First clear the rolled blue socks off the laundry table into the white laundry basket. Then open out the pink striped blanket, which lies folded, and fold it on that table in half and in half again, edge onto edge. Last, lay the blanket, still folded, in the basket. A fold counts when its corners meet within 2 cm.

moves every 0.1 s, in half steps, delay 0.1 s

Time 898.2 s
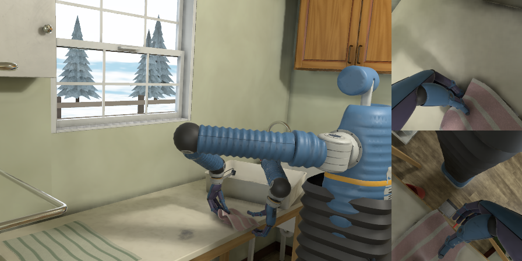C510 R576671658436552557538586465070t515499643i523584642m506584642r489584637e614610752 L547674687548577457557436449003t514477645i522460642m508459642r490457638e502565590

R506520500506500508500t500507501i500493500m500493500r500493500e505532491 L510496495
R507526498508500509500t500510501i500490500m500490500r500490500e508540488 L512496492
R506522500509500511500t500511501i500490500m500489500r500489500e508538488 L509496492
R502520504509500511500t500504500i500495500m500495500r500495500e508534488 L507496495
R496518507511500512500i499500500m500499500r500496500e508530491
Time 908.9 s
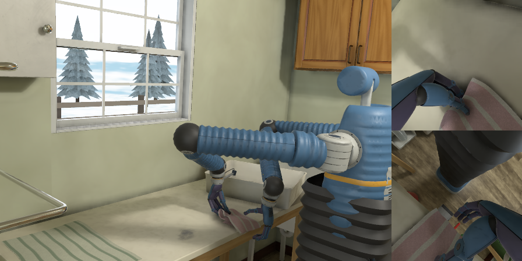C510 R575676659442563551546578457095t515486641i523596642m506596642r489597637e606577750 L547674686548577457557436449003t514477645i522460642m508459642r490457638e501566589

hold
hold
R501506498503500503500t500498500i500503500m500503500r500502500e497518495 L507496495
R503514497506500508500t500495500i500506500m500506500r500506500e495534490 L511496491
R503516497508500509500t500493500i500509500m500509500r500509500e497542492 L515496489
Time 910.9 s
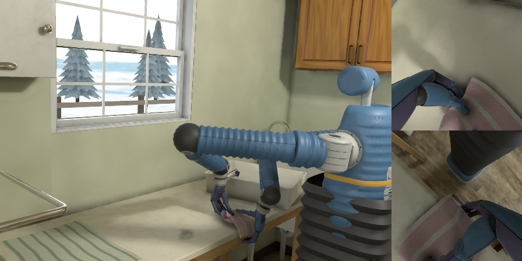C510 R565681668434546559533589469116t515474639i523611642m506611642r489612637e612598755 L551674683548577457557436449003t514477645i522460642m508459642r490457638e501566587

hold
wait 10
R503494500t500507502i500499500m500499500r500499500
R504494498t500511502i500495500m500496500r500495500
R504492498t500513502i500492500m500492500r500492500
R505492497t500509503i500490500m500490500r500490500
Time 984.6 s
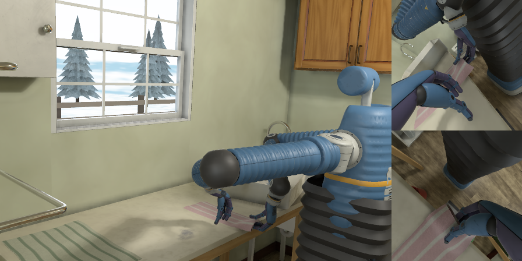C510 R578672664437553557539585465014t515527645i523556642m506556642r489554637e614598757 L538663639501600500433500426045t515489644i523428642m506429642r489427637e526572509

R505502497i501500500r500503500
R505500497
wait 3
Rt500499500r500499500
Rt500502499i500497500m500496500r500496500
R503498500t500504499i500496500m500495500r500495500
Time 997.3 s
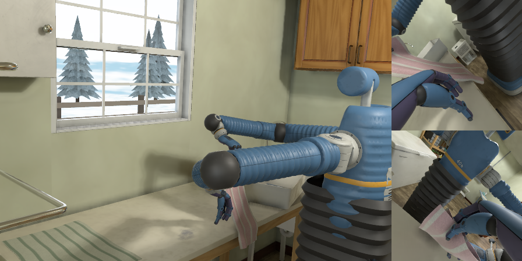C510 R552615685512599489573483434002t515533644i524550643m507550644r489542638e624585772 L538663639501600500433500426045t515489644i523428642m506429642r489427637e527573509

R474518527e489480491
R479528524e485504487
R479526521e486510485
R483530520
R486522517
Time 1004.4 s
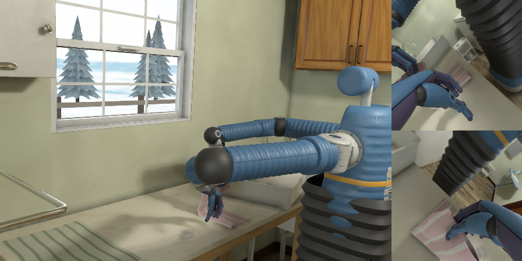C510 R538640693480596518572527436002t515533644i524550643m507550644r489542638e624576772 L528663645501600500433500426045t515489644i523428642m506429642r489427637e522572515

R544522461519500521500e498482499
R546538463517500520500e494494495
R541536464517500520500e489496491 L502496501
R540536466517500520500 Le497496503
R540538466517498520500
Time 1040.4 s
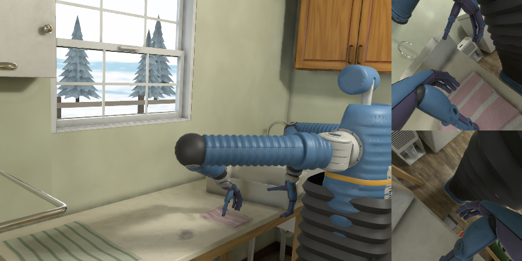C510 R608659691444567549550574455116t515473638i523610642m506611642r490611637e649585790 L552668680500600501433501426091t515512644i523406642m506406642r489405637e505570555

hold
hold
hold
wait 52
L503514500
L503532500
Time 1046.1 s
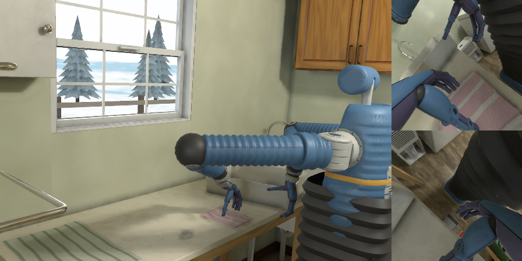C510 R608659691444567549550574455116t515473638i523610642m506611642r490611637e649585790 L552669680500600501433501426091t515512644i523406642m506406642r489405637e505570555

L506534500
L507524498
L513512491e500506500
L523502480e502500491
L531500474e503500487
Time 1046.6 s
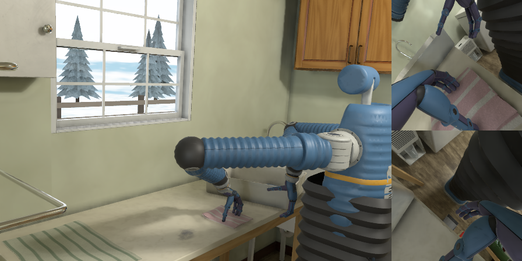C510 R608658692444567549550574455116t515473638i523610642m506611642r490611637e649585790 L554675679500600501433501426091t514512644i523406642m506406642r489405637e505573557

L532502472e503504481
L531500474i500500501e503502487
L532502475m500499500e503506487
L534500473e503502487
L532500472t502498500i501501500
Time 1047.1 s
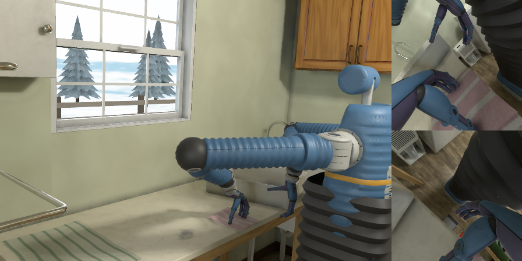C510 R608658692444567549550574455116t515473638i523610642m506611642r490611637e649585790 L561675672500600501433501426092t514513643i523406642m506406642r489405637e506572552

L531502474m501499500
L528500477t502497501
L520500486t502496501
L511498494t502496501
L504482498t502495501
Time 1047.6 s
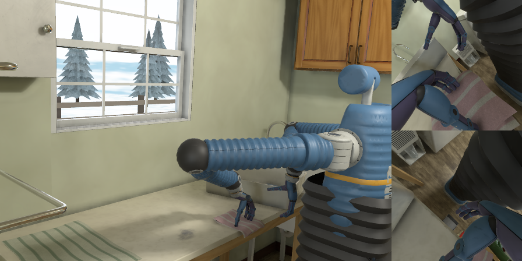C510 R608659691444567549550574455116t515473638i523610642m506611642r490611637e649585790 L567675667500600501433501426090t515511644i523406642m506406642r489405637e507573548

L501462498t502497500i500501500
L497452495t500502500m499500500
L491454487t499504500m499501500
L475468468t498504500i500499500e517488446
L455484448e529494424
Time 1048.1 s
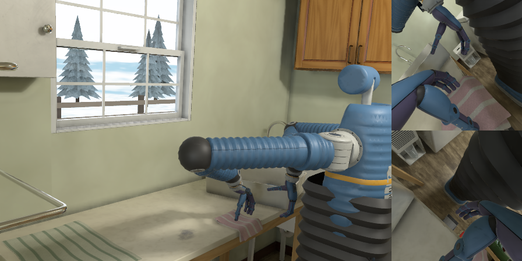C510 R608659692444567549550574455116t515473638i523610642m506611642r490611637e649585790 L565666664500600501433501426090t516511644i523407642m506406642r489405637e509570543

L444492436e538504411
L440494432e543508410
L437494432e545510417
L439494434e546508423
L443494435
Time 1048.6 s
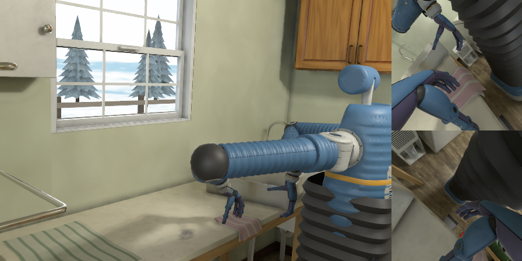C510 R608658691444567549550574455116t515473638i523610642m506611642r490611637e649585790 L549665647500600501433501426091t515512644i523406642m506406642r489405637e519570520

L447494439
L458496453
L472496468
L489496485
L498496496
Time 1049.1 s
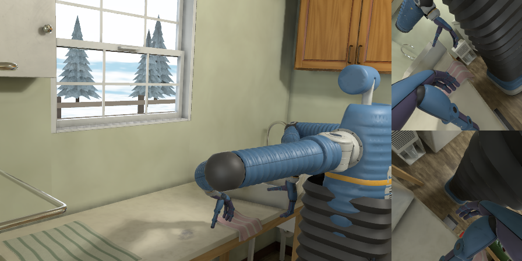C510 R608659691444567549550574455116t515473638i523610642m506611642r490611637e649585790 L538664635500600501433501426091t515512644i523406642m506406642r489405637e529573505

hold
L502496501499500502500
hold
hold
hold
hold
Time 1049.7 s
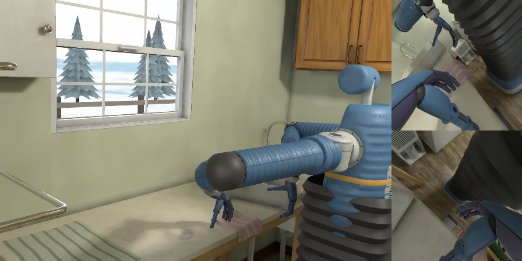C510 R608659691444567549550574455116t515473638i523610642m506611642r490611637e649585790 L537664635500600500433500426091t515512644i523406642m506406642r489405637e530573505

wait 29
R490504481502500501500
R475510462505500504500
R465516449505500504500
R463516444505500504500
R462516443505502507500
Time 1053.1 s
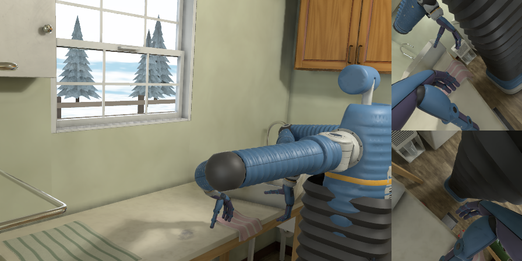C510 R602661684443565551548576457116t515473638i523610642m506611642r490611637e639588783 L537665635500600500433500426091t515512644i523406642m506406642r489405637e530573505

R463516444505500507500
R466516447505500507500
R467516450503500505500
R467518453503500505500
R467518456503500505500
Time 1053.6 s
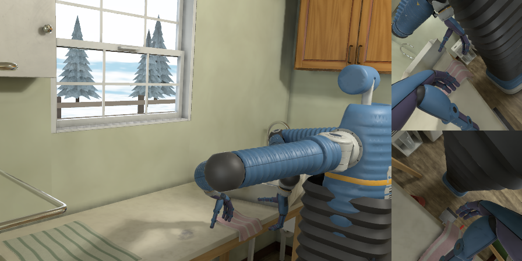C510 R592666670441559554544580460116t515473638i523610642m506611642r490611637e623594768 L537664635500600500433500426091t515512644i523406642m506406642r489405637e529573505

R470518455503498505500
R471518457505498504500
R473516461505500504500e477544456
R478514468502500504500e493564465
R490508481e502548483
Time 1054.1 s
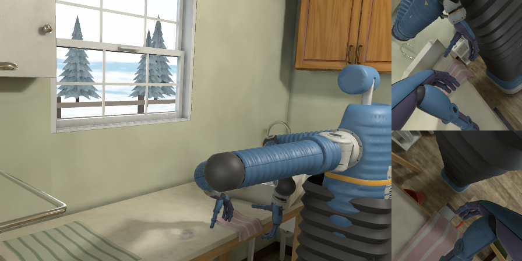C510 R583671658438555556541583463116t515473638i523610642m506611642r490611637e613600755 L537664635500600500433500426091t515512644i523406642m506406642r489405637e529572505

hold
hold
R503496500
hold
hold
hold
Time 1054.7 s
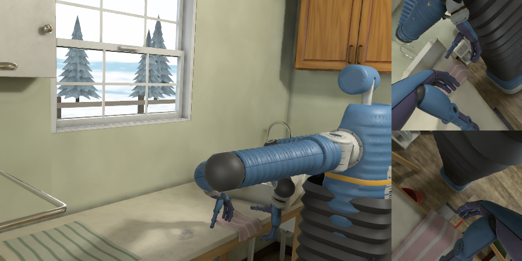C510 R582672657438555556541584463116t515473638i523610642m506611642r490611637e613606753 L537664635500600500433500426091t515512644i523406642m506406642r489405637e529572505

hold
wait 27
Re492488493
Re479458490
Re471434485
Re467424480
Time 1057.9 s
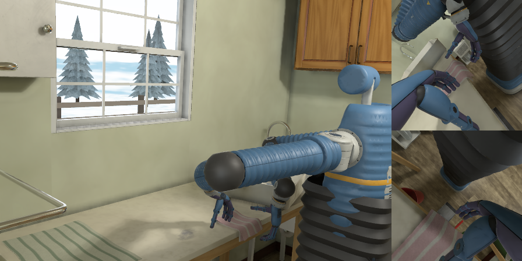C510 R582672657438555556541584464116t515473638i523610642m506611642r490611637e612602752 L537664635500600500433500426091t515512644i523406642m506406642r489405637e529572505

Re470422479
Re471422475
Re472422471
Re475428471
Re484454478
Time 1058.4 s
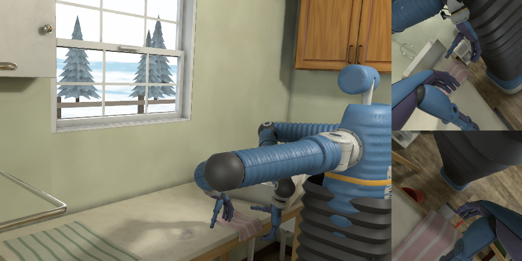C510 R582672657437554556540584464116t515473638i523610642m506611642r490611637e604581747 L537665635500600500433500426091t515512644i523406642m506406642r489405637e529572505

hold
hold
hold
hold
hold
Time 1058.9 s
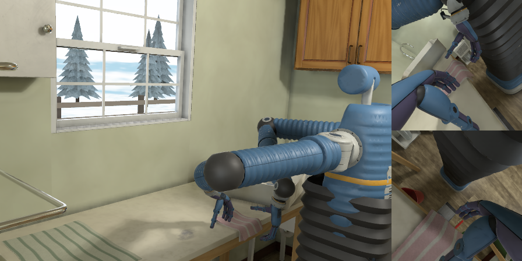C510 R582672657438555556541584463116t515473638i523610642m506611642r490611637e602575745 L537664635500600500433500426091t515512644i523406642m506406642r489405637e529572505

hold
R493508496503500503500e498532496
R485516493506500505500e500560494
R481518494505500507500e502564494
R480514496505500507500e502552494
R480512499503500505500e502542491
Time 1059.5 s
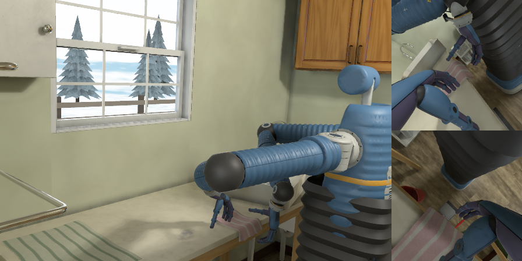C510 R579675656436551557538586466116t515473638i523610642m506611642r490611637e603583744 L537664635500600500433500426091t515512644i523406642m506406642r489405637e529573505

R477508499503500505500e501532493
R477506502505498504500e504534498
R478502507e509532505
R481500510502500501500e511528509
R484496512e512526510
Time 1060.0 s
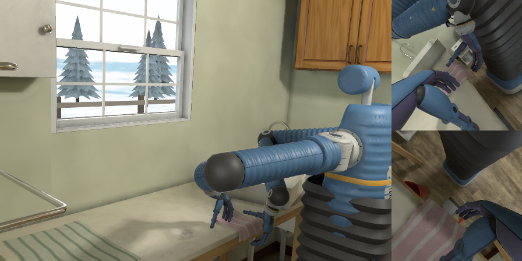C510 R573678656434547559536588469116t515473638i523610642m506611642r490611637e605593745 L537664635500600500433500426091t515512644i523406642m506406642r489405637e529573505

R485496514e514528512
R487494512e514526512
R488492511e513526509
R492492509e512524508
R498494506e507516504
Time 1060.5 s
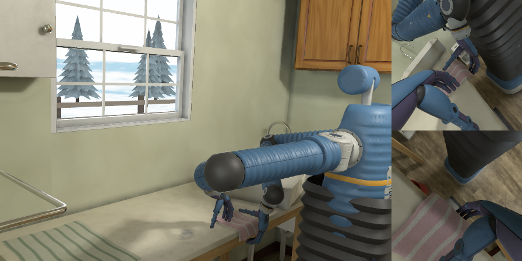C510 R568677659435547559535588469116t515473638i523610642m506611642r490611637e609599749 L537664635500600500433500426091t515512644i523406642m506406642r489405637e529573505

hold
hold
hold
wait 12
Rt500508503i500499500m500499500r500499500
Rt500511503i500496500m500495500r500496500e503516497
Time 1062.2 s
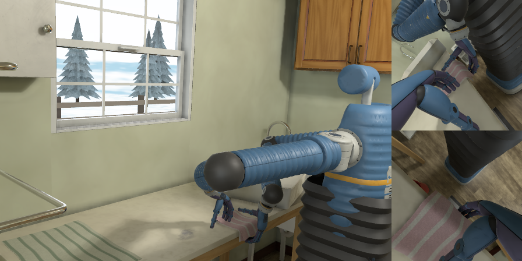C510 R567677660434547559535588469116t515473638i523610642m506611642r490611637e610601750 L537664635500600500433500426091t515512644i523406642m506406642r489405637e529572505

Rt500514502i500493500m500492500r500492500e507526498
Rt500510503i500490500m500490500r500490500
R503496500t500511500i500489500m500490500r500489500
Rt500511501i500489500m500489500r500489500
Rt500511500i500489500m500489500r500489500
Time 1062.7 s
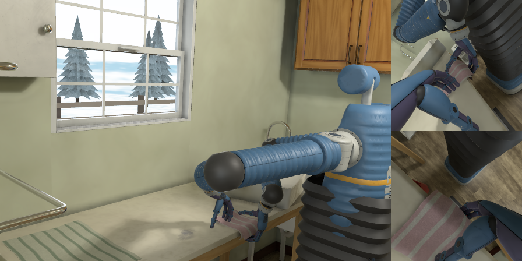C510 R567677660434547559535588469092t515492643i523598642m506598642r490598637e611604750 L537664635500600500433500426091t515512644i523406642m506406642r489405637e529572505

Ri500489500m500489500r500489500
Ri500489500m500489500r500489500
Ri500489500m500489500r500489500
Ri500501500m500501500r500495500
Rt500505498i500504500r500495500
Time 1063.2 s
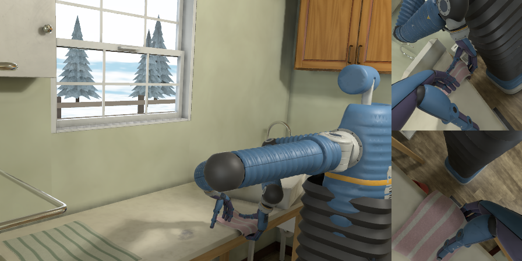C510 R568677660434547559536588469071t515498644i523583642m506584642r490581637e611604750 L537664635500600500433500426091t515512644i523406642m506406642r489405637e529572505

Rt500504500r500497500
Rt500504500
Rt500505501
Rt500503501i500498500m500498500r500502500
Rt500506502i500494500m500496500
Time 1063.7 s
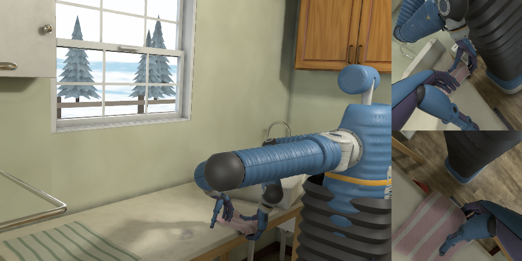C510 R568677660434547559536588469069t515504643i523588642m506588642r490580637e611604750 L537664635500600500433500426091t515512644i523406642m506406642r489405637e529572505

Rt500507501i500493499r500501500
Rt500504501i500495500
Rt500503500i500496500m500496500r500498500
Rt500503500i499495500m500495499r500497500
Rt500505500i499494499m500495499
Rt500505500i499494499m500494499r500498500
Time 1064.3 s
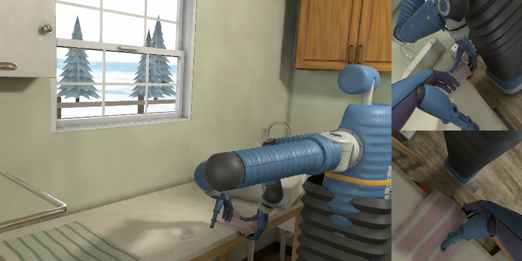C510 R568677660435547559536588469058t515512645i523583642m506585642r490580637e611604750 L537664635500600500433500426091t515512644i523406642m506406642r489405637e529572505

Rt500505501i500493500m500494500r500497500
Rt500491499i500494501r500499500
R500494503i500494500m500493500r500499500e503514497
R502492501i500493500m500492500e508528499
R503492500i500492500m500490500e510532498
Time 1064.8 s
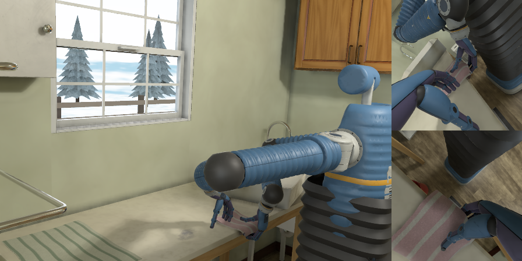C510 R568677660435548559536588469058t515509645i523581643m506584642r490577637e611605750 L537664635500600500433500426091t515512644i523406642m506406642r489405637e529572505

R504490498i500491499m500488499e508530497
R505488497i500490498m500487498e508530494
R508488494i500488498m500485498e508532494
R512484492m500485497e507530492
R513484491i500488498e506530490
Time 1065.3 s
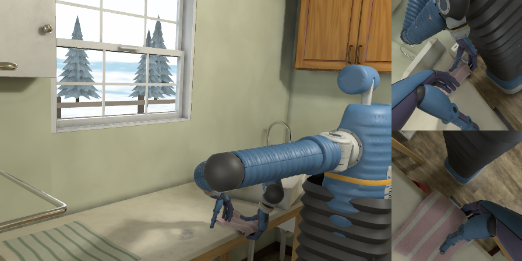C510 R568676659434547559535588469061t515506644i523581643m506584645r490577637e615613751 L537664635500600500433500426091t515512644i523406642m506406642r489405637e529572505

R511488494i500498499m500490496e508532491
R508490494i500505500m500504500e508530491
R508492494i500506501m500508501e504522493
R507488495498500499500i500505501e501510496
R508490497
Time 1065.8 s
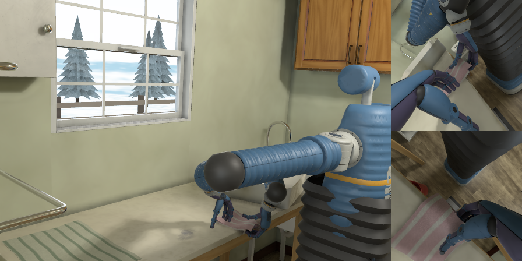C510 R570673657434547559535588469053t515506644i523574642m506572641r490577637e617620750 L537664635500600500433500426091t515512644i523406642m506406642r489405637e529573505

R507488498498500499500
R504488498498500499500m500501500e494492498
R504490498497500497500e489478498
R504490498e490480499
R503490500498500499500e494490498
